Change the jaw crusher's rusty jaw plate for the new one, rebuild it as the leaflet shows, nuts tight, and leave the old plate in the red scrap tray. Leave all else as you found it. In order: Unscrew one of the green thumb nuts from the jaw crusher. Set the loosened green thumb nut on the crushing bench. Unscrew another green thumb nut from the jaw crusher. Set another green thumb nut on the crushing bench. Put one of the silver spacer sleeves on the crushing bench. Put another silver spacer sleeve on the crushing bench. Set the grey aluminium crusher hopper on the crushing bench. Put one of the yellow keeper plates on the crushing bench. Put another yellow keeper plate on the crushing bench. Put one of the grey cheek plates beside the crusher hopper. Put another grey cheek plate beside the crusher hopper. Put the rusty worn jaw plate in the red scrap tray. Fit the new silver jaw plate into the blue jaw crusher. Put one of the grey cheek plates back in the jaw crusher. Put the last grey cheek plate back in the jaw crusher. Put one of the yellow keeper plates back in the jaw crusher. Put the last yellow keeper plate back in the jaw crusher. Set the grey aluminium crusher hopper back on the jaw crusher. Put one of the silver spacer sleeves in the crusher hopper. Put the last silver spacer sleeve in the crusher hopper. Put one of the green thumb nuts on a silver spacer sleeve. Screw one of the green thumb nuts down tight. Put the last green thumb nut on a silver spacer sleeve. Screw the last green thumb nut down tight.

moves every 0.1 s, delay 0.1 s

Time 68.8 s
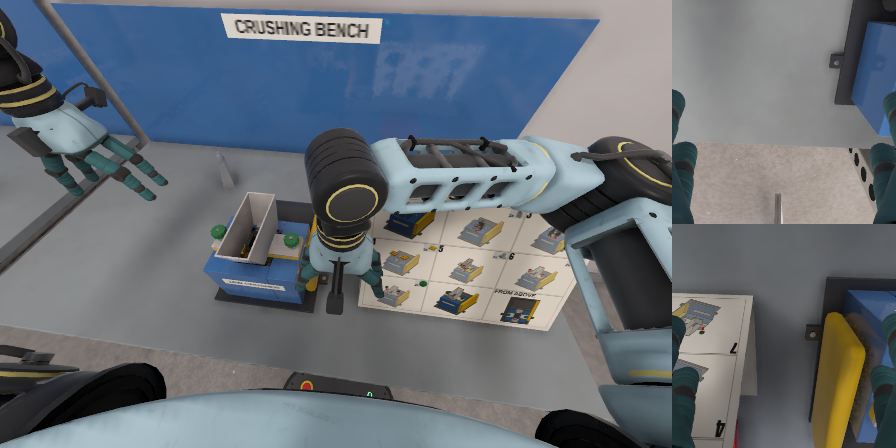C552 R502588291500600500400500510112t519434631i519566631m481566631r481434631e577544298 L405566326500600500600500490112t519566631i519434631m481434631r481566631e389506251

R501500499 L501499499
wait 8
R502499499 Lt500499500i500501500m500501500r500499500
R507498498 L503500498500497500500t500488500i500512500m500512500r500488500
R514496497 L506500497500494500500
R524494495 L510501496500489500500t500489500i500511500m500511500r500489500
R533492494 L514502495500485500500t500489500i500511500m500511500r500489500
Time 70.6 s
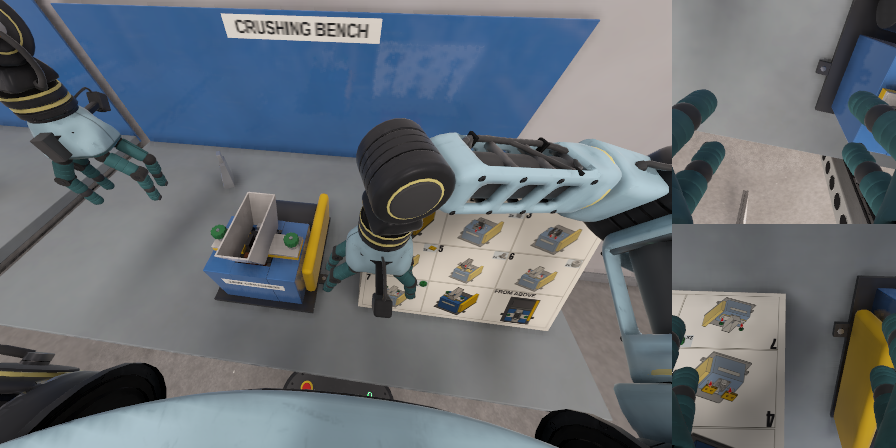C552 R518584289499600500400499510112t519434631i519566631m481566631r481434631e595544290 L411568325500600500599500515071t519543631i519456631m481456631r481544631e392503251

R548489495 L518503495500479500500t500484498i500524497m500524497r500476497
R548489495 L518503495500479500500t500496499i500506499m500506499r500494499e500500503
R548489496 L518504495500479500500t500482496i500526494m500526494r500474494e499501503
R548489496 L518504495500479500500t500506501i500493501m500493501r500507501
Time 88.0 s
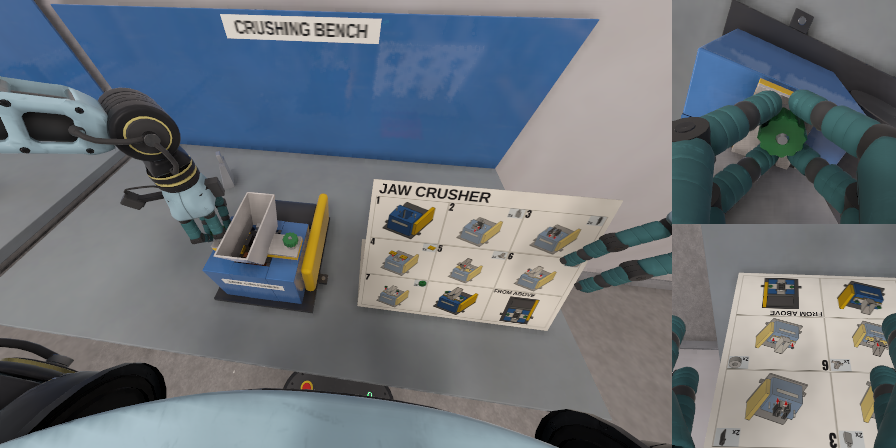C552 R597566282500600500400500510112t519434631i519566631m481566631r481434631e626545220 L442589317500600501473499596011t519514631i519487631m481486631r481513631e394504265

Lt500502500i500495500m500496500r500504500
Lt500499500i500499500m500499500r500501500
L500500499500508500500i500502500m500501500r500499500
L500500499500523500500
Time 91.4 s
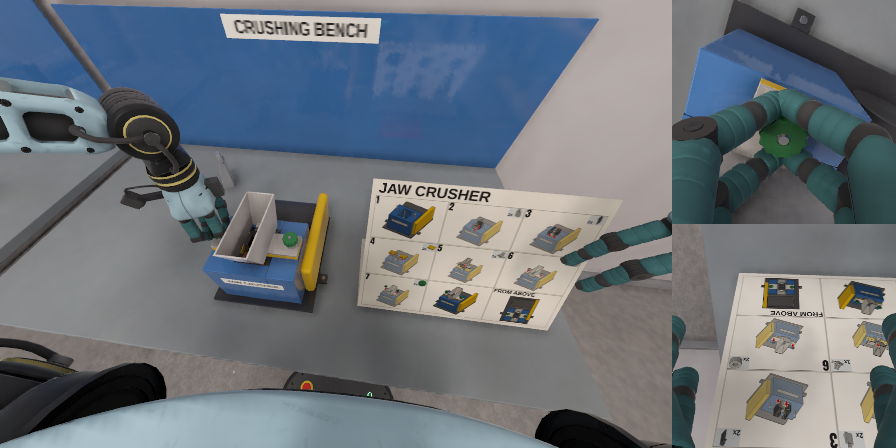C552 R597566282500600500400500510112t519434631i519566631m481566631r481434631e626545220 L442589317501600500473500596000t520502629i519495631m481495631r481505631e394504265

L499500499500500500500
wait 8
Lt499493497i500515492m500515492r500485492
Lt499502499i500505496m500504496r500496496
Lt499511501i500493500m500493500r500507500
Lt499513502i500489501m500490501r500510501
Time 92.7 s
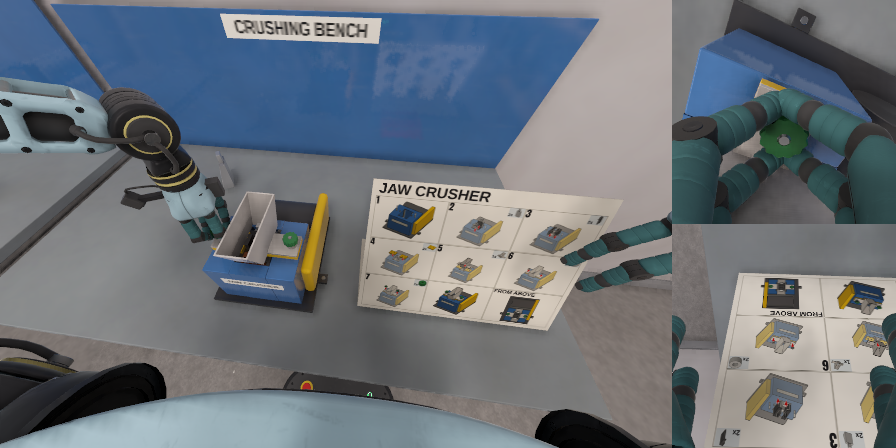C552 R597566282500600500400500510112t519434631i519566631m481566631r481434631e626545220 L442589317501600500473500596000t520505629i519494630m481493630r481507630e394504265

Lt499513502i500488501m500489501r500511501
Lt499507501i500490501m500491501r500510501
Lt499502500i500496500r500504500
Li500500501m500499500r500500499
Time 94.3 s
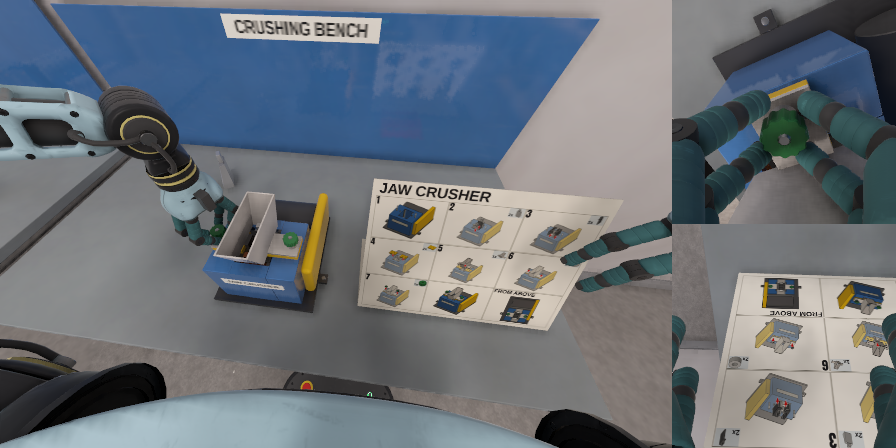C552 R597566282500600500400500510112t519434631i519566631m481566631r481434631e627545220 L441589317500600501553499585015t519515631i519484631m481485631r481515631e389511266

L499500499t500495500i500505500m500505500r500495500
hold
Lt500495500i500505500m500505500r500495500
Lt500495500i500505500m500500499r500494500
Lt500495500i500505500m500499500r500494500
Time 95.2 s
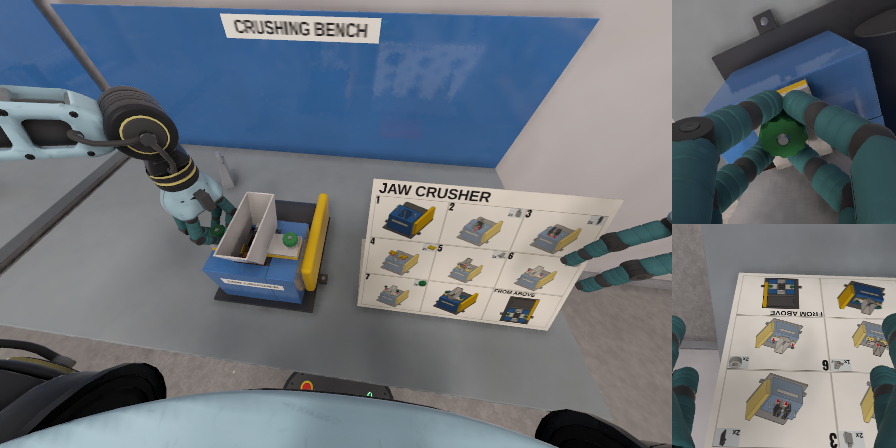C552 R597566282500600500400500510112t519434631i519566631m481566631r481434631e626545220 L441589317500600501552499585000t519507631i519492631m481488631r481509632e389511266

L499500498500483500500t500487493i500520489m500521490r500477488
L499499498500469500500r500479489
L500499499500459500500
L500499499500454500500i500516491
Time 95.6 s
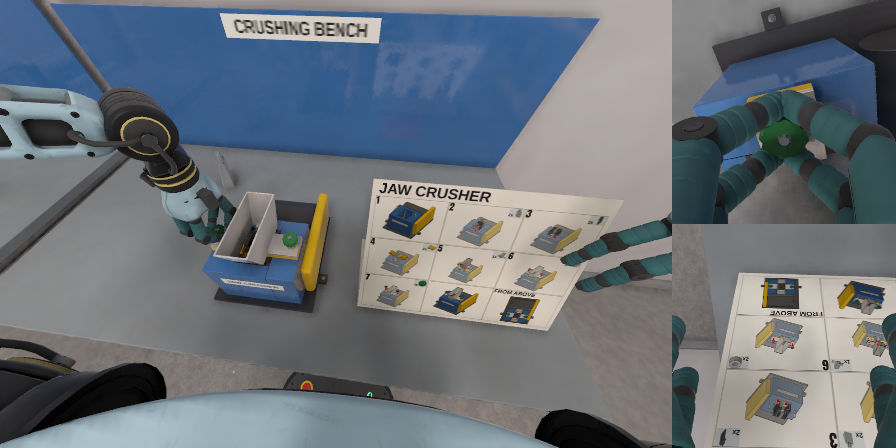C552 R597566282500600500400500510112t519434631i519566631m481566631r481434631e626545220 L442589317500600500527499596000t520503629i519496630m481493630r481506631e390509265

L500499499500453500500
L500499499500456500500
L499499499500470500500
L499499499500484500500t499491496
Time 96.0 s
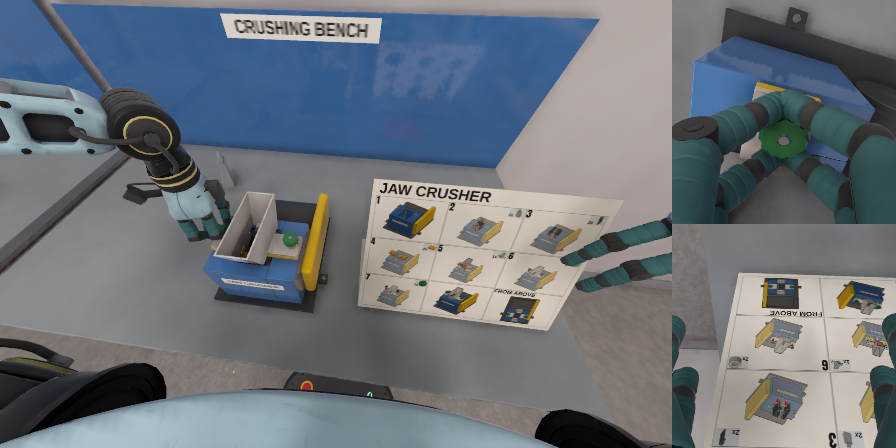C552 R597566282500600500400500510112t519434631i519566631m481566631r481434631e627545220 L442589317500600501478500598000t520503629i519496630m481493630r481505631e394504265

Lt499492497i500513493m500513494r500484492
Lt499494498i500511495m500510496r500487494
Lm500510495
Lm500511495
Lt499496498i500509495m500509496r500489494
Lt499503499i500500498m500502498r500498497
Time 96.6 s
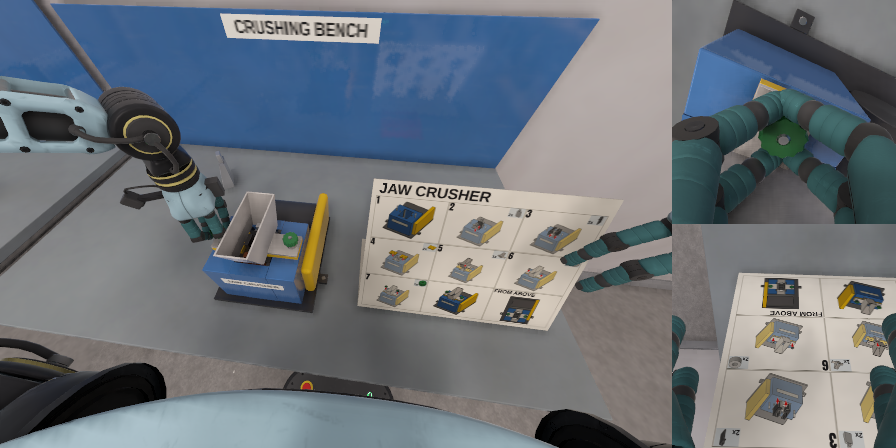C552 R597566282500600500400500510112t519434631i519566631m481566631r481434631e626545220 L442589317500600500473500596000t520503630i519496630m481493630r481505631e394504265

Lt499511501i500491500m500494500r500507499
Lt499512502i500489501m500492501r500509500
Lt499512502i500488502m500491502r500510501
Lt499505501i500490502m500493502r500509501
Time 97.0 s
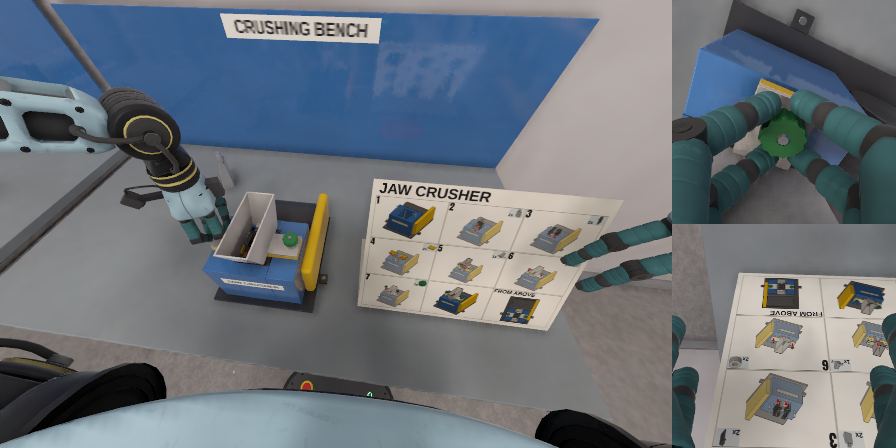C552 R597566282500600500400500510112t519434631i519566631m481566631r481434631e626545220 L442589317500600500473500596011t519514631i519487631m481487631r481513631e394504265

Li500496501m500497501r500504501
Lt500499500i500500499m500499500r500501500
L500500500500509500500i500502500m500501500r500498500
L500500499500524500500
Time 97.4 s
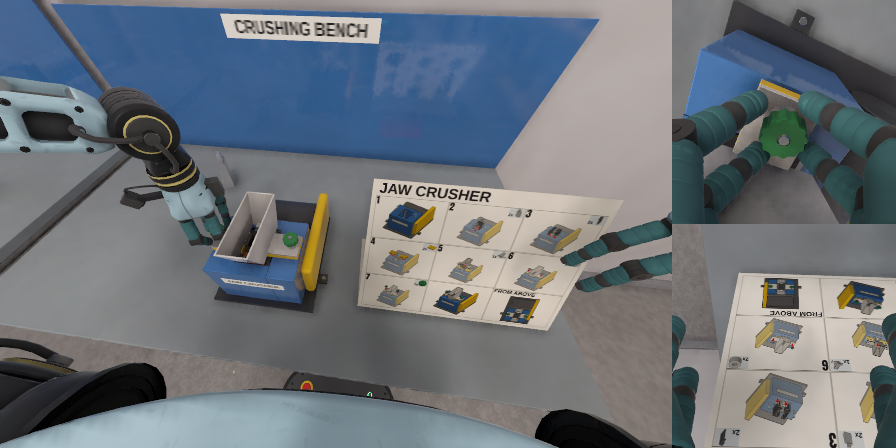C552 R597566282500600500400500510112t519434631i519566631m481566631r481434631e627545220 L442589317500600500475500597016t519516631i519484631m481484631r481517631e394504265

L500500499500537500500i500501500
L500500499500544500500
L499500500500547500500
L499500500500547500500
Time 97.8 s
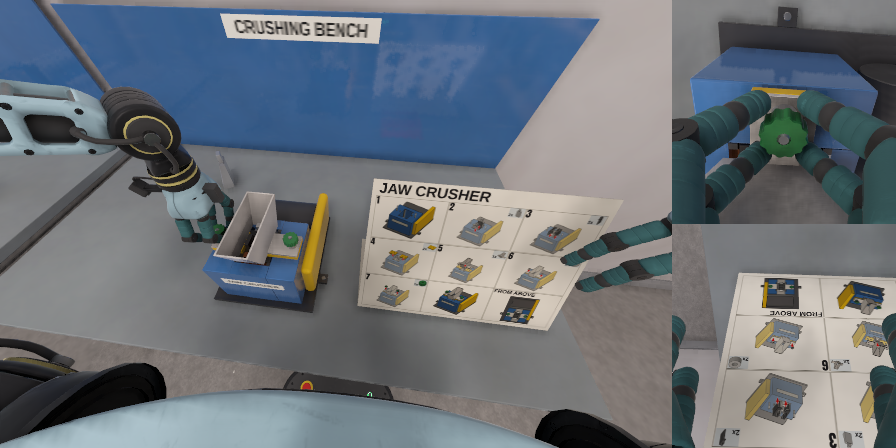C552 R597566282500600500400500510112t519434631i519566631m481566631r481434631e627545220 L442589317500600500521500598015t519515631i519485631m481484631r481515631e391508266

L499499499500537500500
L499499499500523499500
hold
hold
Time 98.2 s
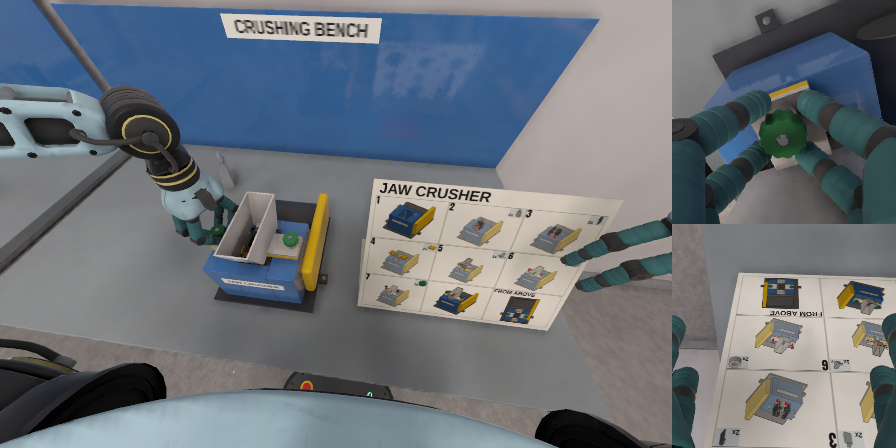C552 R597566282500600500400500510112t519434631i519566631m481566631r481434631e627545220 L442589317501600500552500585015t519515631i519485631m481484631r481515631e389511266

hold
hold
Lt500495500i500505500m500506500r500495500
hold
Lt500494500i500505500m500506500r500495500
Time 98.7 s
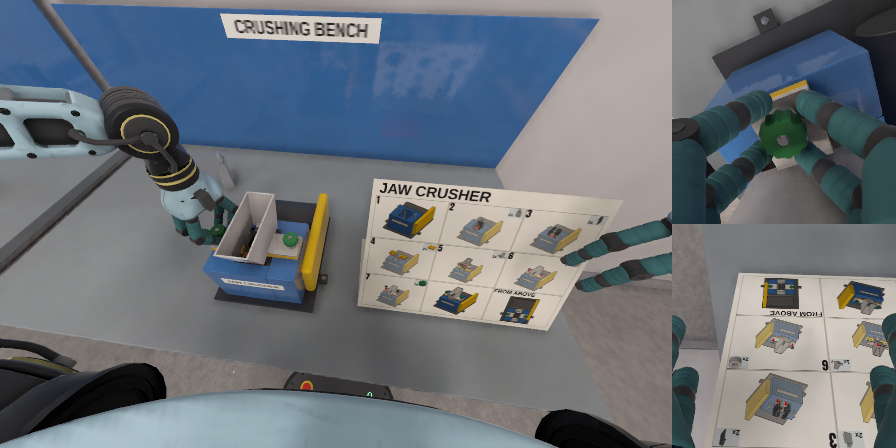C552 R597566282500600500400500510112t519434631i519566631m481566631r481434631e627545220 L441589317501600500553500585008t519512631i519488631m481487632r481513631e389511266

Lt500494500i500505500m500507499r500494500
Lt500494500i500505500m500507499r500494500
Li500505500m500507499r500494499
Lt500497499i500503499m500505498r500496498
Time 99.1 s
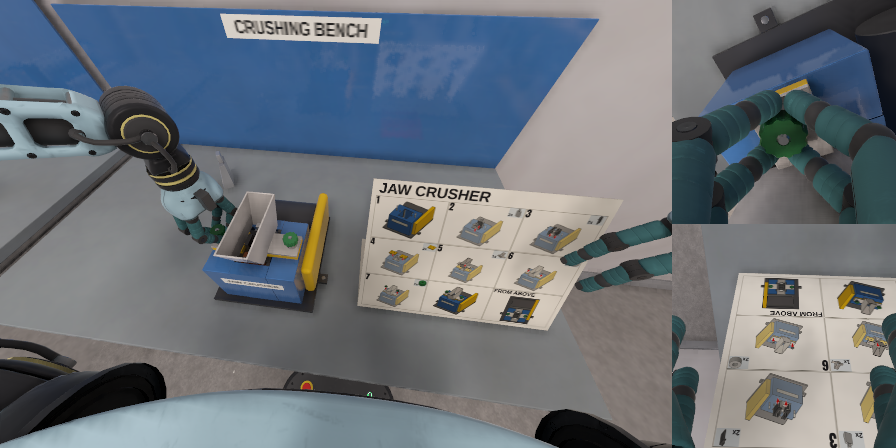C552 R597566282500600500400500510112t519434631i519566631m481566631r481434631e626545220 L442589318501600500553500585000t519507632i519492632m481491632r481509632e389511267

Lt500492496i500511495m500513494r500488494
L499500499501496500500t500487494i500518491m500520490r500481491
L499500499501483500500t500486493i500520489m500523488r500478489
L499499499500469500500t499490495i500515492m500518491r500482491
L499499499500459500500t499490495i500516491m500519490r500481490
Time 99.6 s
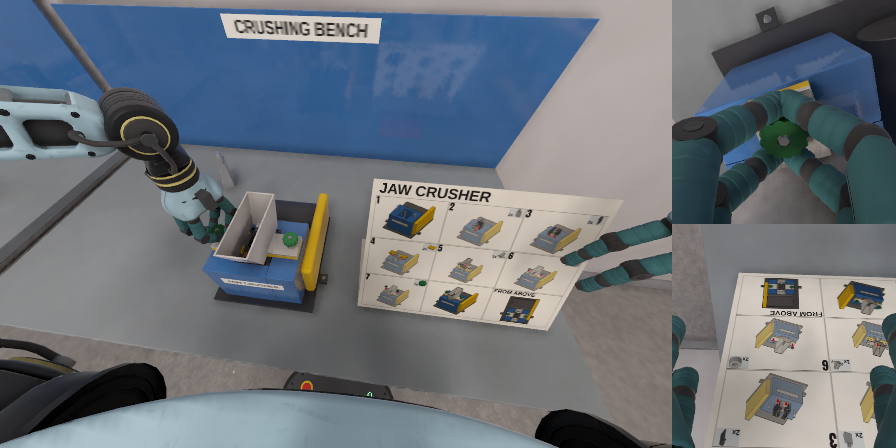C552 R597566282500600500400500510112t519434631i519566631m481566631r481434631e626545220 L442589317501600500539499592000t520502630i519495630m481494631r481506631e390510266

L499499499500454500500i500517491m500520490
L500499500500453501500e510487499
L500499500500456500500r500481490
L500499500500469500500m500519489
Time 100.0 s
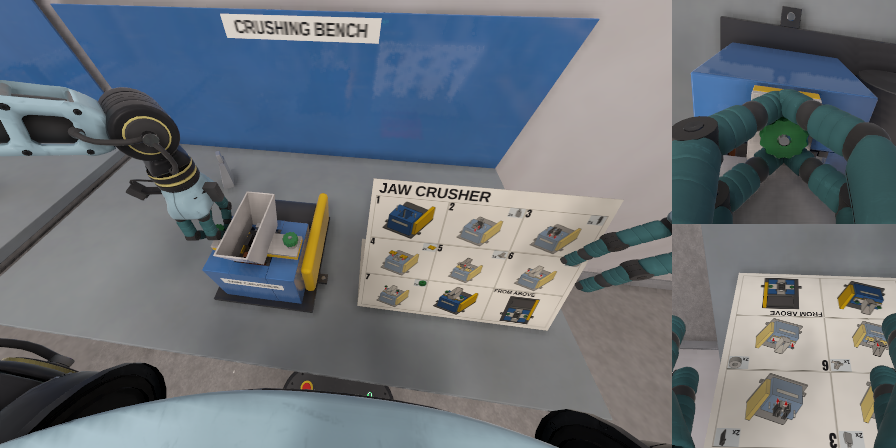C552 R597566282500600500400500510112t519434631i519566631m481566631r481434631e627545220 L442589317500600500487500599000t520502630i519495630m481495631r481506631e393506265

hold
Lm500519490
Lt498492496i500514492m500516491r500484492
Li500516491m500517490r500483491
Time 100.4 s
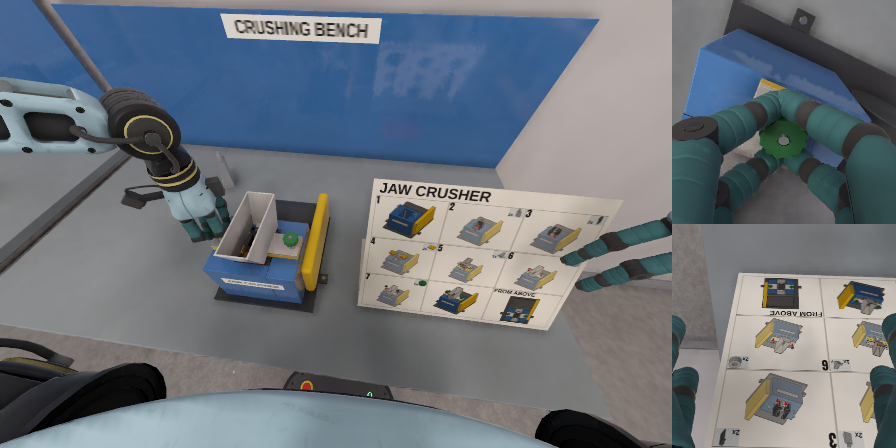C552 R597566282500600500400500510112t519434631i519566631m481566631r481434631e627545221 L442589317500600500473500596000t520501630i519495631m481495631r481505631e394505265

Lt499491495m500518490r500482491
Lt499494496i500513493m500515492r500486492
Lt499504499i500501497m500502497r500498497
Lt499515502i500489501m500490500r500511500
Lt499518502i500485501m500486500r500514500
Lt499517502i500484502m500485501r500515501
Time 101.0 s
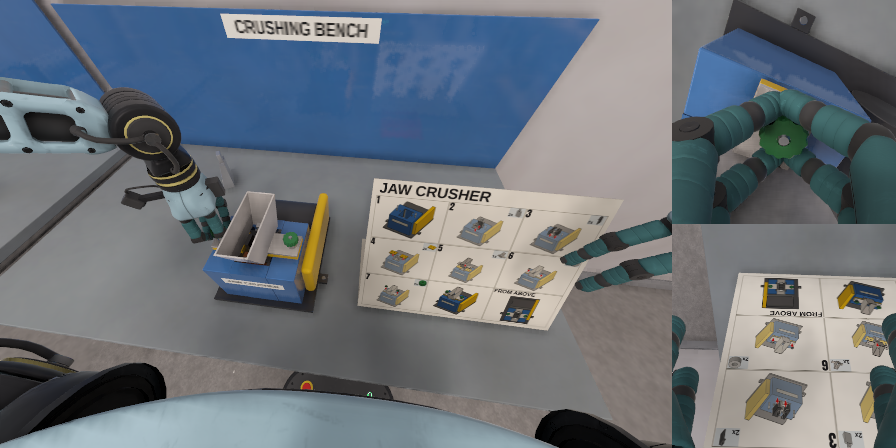C552 R597566282500600500400500510112t519434631i519566631m481566631r481434631e627545220 L442589318500600500473500596002t520509630i519491630m481491630r481510630e394505265

Lt499508500i500487500m500488500r500509500
Lt499502500i500495500m500496500r500503500
Li500501500m500501500
L499500499500507500500t500499500m500502500
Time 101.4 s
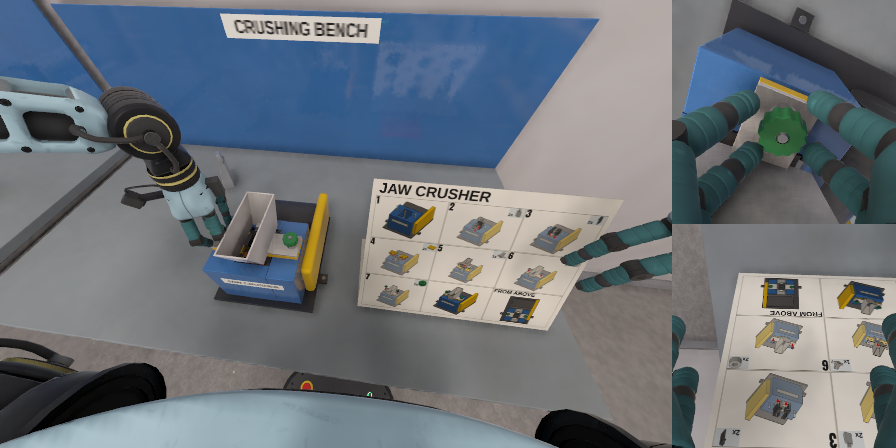C552 R597566282500600500400500510112t519434631i519566631m481566631r481434631e627545220 L442589318500600500473500596027t518521631i519477631m481478631r481521631e394505265

L499499499500518500500
L499499498500528500500
L499498498500533500500
L499499499500528500500
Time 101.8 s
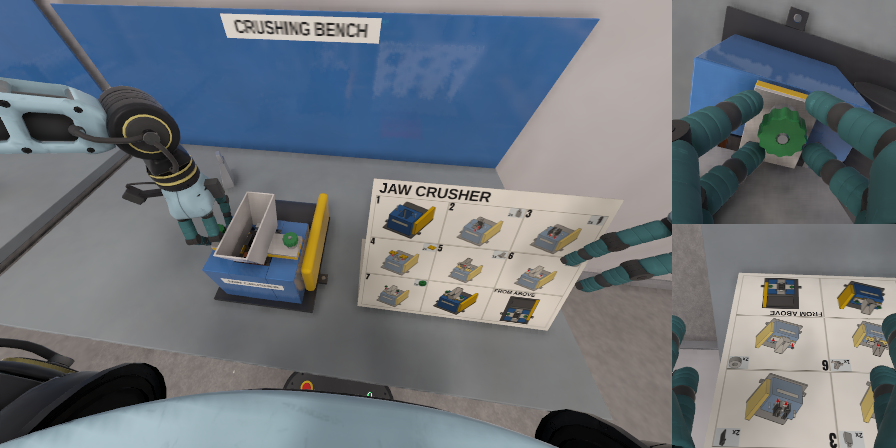C552 R597566282500600500400500510112t519434631i519566631m481566631r481434631e627545220 L442589317500600500494500600024t519520631i519480631m481480631r481520631e392507265

hold
hold
hold
hold
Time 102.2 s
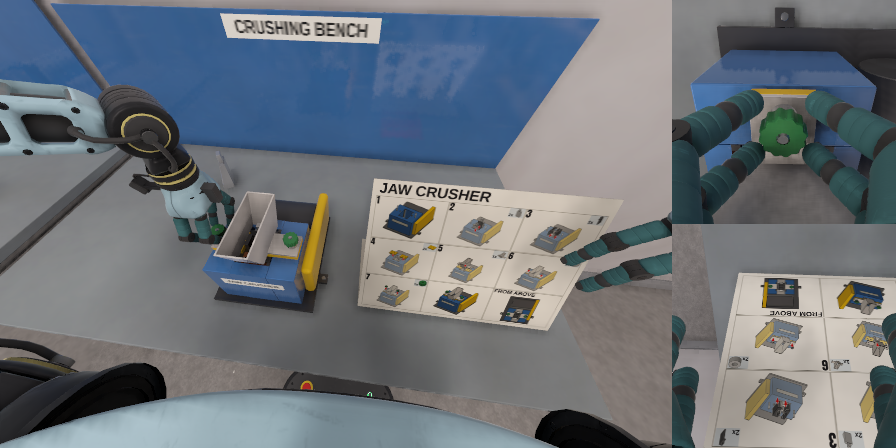C552 R597566282500600500400500510112t519434631i519566631m481566631r481434631e627545220 L442589317500600500514500599024t519520631i519480631m481480631r481520631e391508266

Lm500498500
Lm500493501
Lm500492501
Lm500492501
Lm500492501
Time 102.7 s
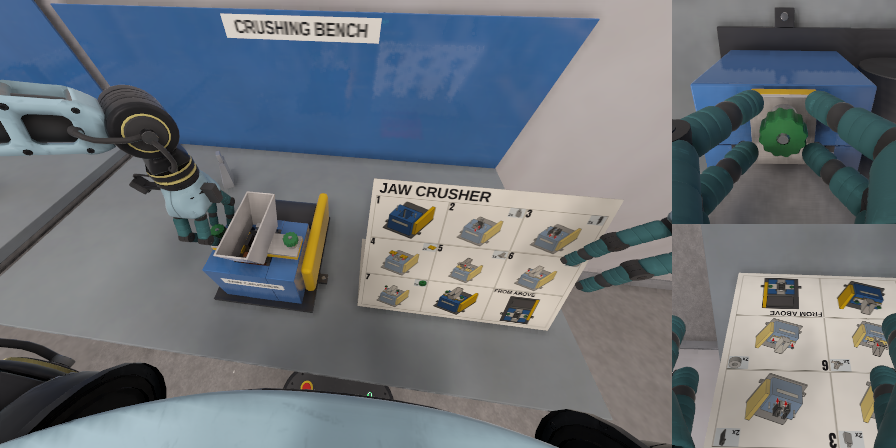C552 R597566282500600500400500510112t519434631i519566631m481566631r481434631e627545220 L442589317500600500514500599024t519520631i519480631m481473632r481520631e391508266

Lm500492501
Lm500492501
Lm500492500
Lm500492500
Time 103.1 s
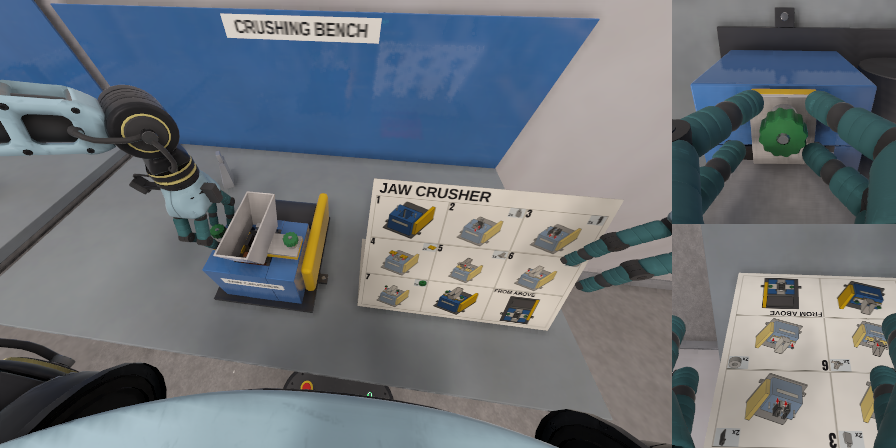C552 R597566282500600500400500510112t519434631i519566631m481566631r481434631e627545220 L442589317500600500514500599024t519520631i519480631m481464633r481520631e391508266

Lm500492500
Lm500492500
Lm500492499
Lm500492499
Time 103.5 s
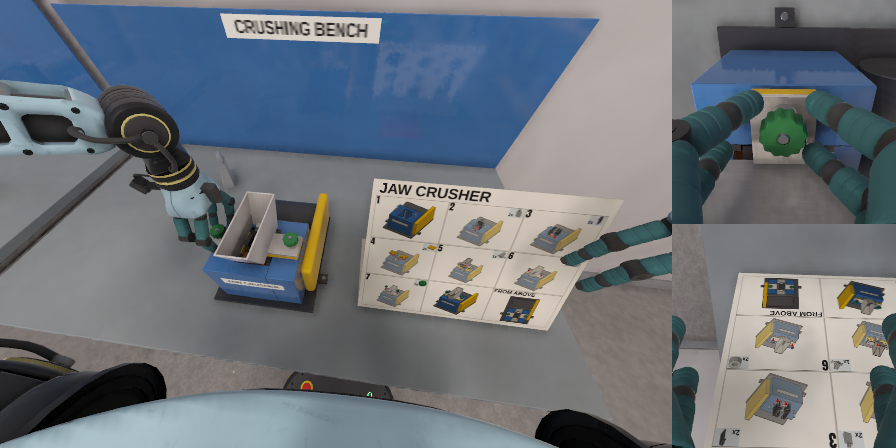C552 R597566282500600500400500510112t519434631i519566631m481566631r481434631e627545220 L442589317500600500514500599024t519520631i519480631m481455633r481520631e391508266

Lm500492499
Lm500492499
L499499499m500494499
L497499501m500495499
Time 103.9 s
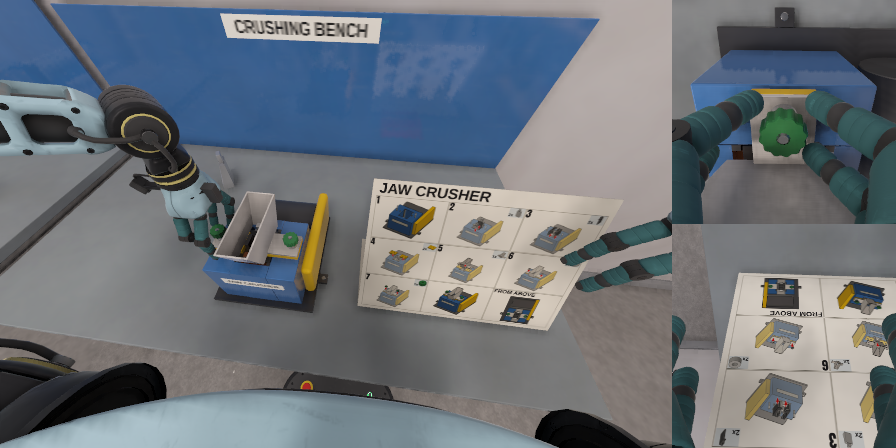C552 R597566282500600500400500510112t519434631i519566631m481566631r481434631e627545220 L442589317500600500514500599024t519520631i519480631m481447632r481520631e391508266

L496498503501501500500m500496500
L495498506
L496498509m500497500
L498498511
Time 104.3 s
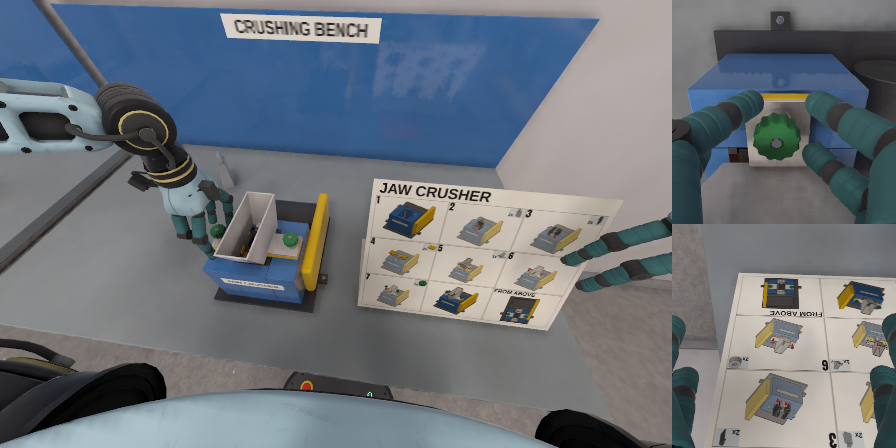C552 R597566282500600500400500510112t519434631i519566631m481566631r481434631e627545220 L440588319500600501514499599024t519520631i519480631m481443631r481520631e391508266

L501499513
L504499512
L506499510
L507499506
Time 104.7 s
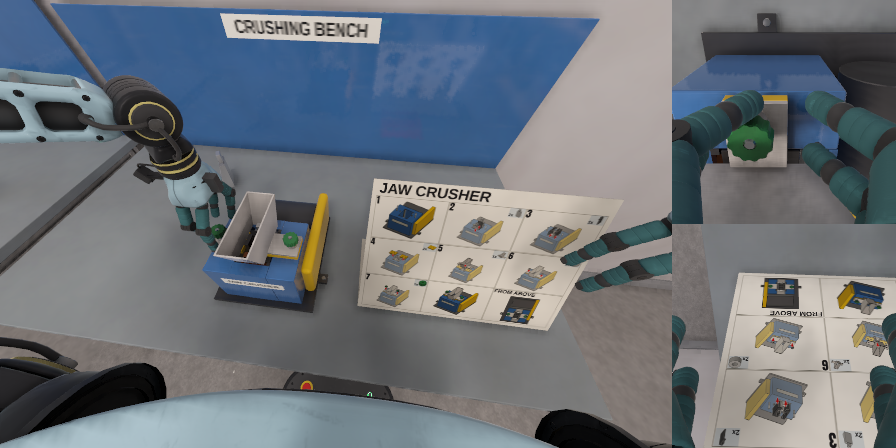C552 R597566282500600500400500510112t519434631i519566631m481566631r481434631e627545220 L441588324500600500514500599024t519520631i519480631m481442631r481520631e393507269

L506499504
L505499502
L504499502500500500500
hold
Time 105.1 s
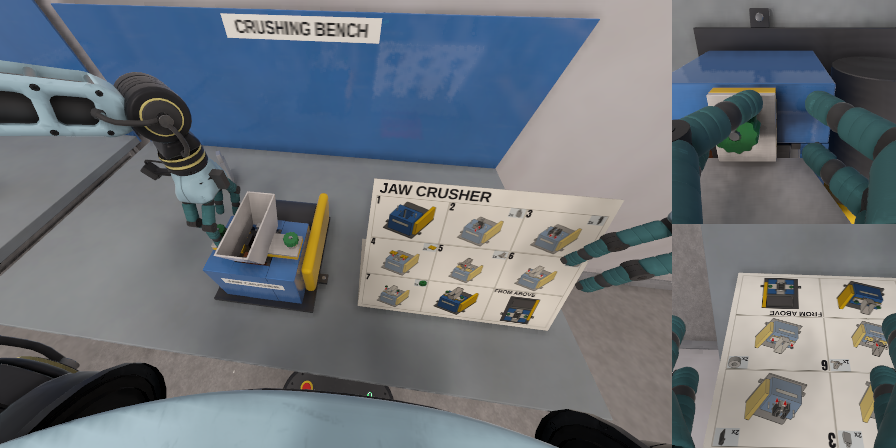C552 R597566282500600500400500510112t519434631i519566631m481566631r481434631e627545220 L443588325500600501515499599025t519520631i519480631m481442631r481520631e395507271

hold
hold
hold
hold
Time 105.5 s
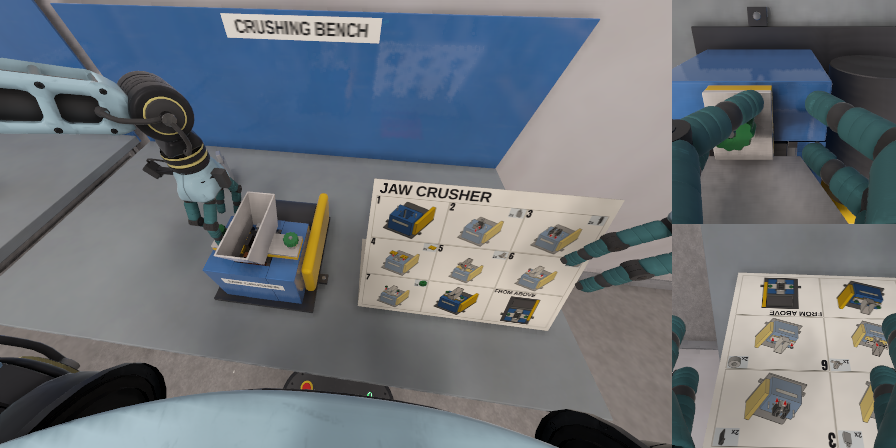C552 R597566282500600500400500510112t519434631i519566631m481566631r481434631e627545220 L443588325500600500515500599024t519520631i519480631m481442631r481520631e396506271

L501500502
L501500506
L500500510
L500500512
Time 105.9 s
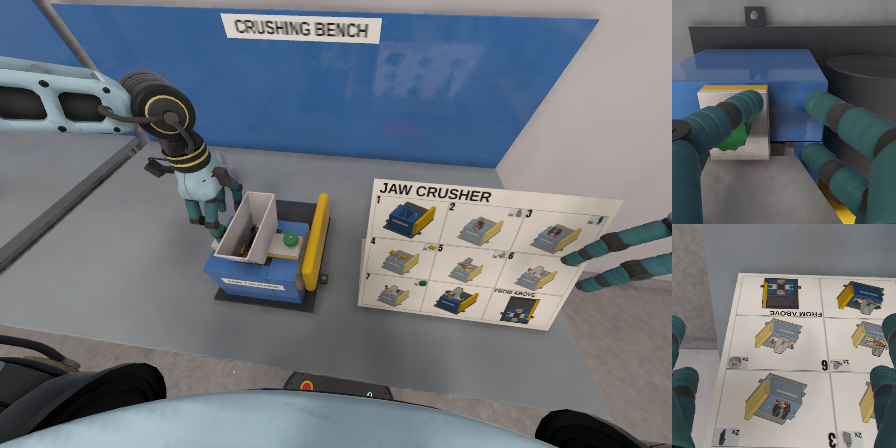C552 R597566282500600500400500510112t519434631i519566631m481566631r481434631e627545220 L444588327500600500515500599024t519520631i519480631m481442631r481520631e396506273

L500500512e503503509
L501500511
L500499510e500507509
L499499511
